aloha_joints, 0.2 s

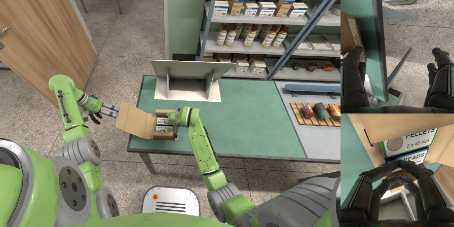R joints -25 -9 20 101 156 98 90, 493 29 898, 42 32 -85, -1 94 35, 0, tips 18 -4 145, 18 6 147, -18 5 147, -18 -5 147. L joints 33 -9 81 26 75 -141 -63, 460 347 941, 1 -40 -92, -1 92 -40, 126, tips 18 74 146, 18 -73 147, -18 -75 147, -18 74 147. Torso joints 766. Base. Head 4 58. Camera 100 6 1598, 53 4 -85, 7 -100 0
[0.584, -0.158, 1.413, 0.446, 1.316, -2.453, -1.105, 1.00, 0.018, 0.074, 0.146, 0.018, -0.073, 0.147, -0.018, -0.075, 0.147, -0.018, 0.074, 0.147, -0.444, -0.149, 0.353, 1.761, 2.731, 1.704, 1.575, 0.00, 0.018, -0.004, 0.145, 0.018, 0.006, 0.147, -0.018, 0.005, 0.147, -0.018, -0.005, 0.147, 0.766, 0.000, 0.000, 0.000, 0.071, 1.014]

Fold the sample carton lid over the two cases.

[0.564, -0.185, 1.460, 0.436, 1.333, -2.466, -1.071, 1.00, 0.018, 0.074, 0.146, 0.018, -0.074, 0.147, -0.018, -0.076, 0.145, -0.018, 0.074, 0.147, -0.447, -0.148, 0.344, 1.754, 2.738, 1.688, 1.584, 0.00, 0.019, 0.004, 0.141, 0.018, -0.013, 0.138, -0.018, -0.013, 0.137, -0.018, 0.013, 0.137, 0.765, 0.000, 0.000, 0.000, 0.071, 1.013]
